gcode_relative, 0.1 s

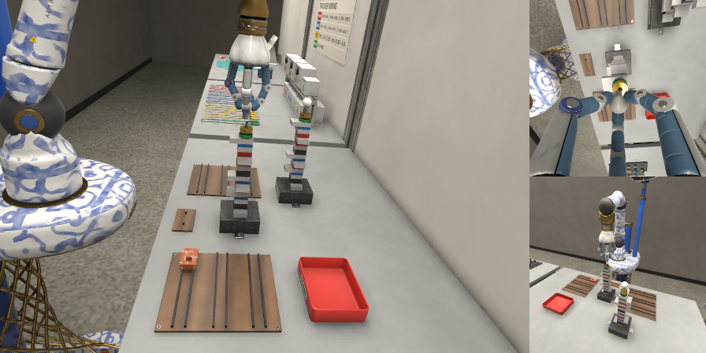R 482 70 314, 0 0 -100, 81 -58 0, 19, tips 0 -16 146, 16 9 146, -16 10 146. Base. Camera 441 -706 513, 12 89 -43, 99 -8 10

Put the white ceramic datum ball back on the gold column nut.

G91 G1 X0.0 Y0.0 Z0.0 A0.0 B0.0 C0.0 S4.2
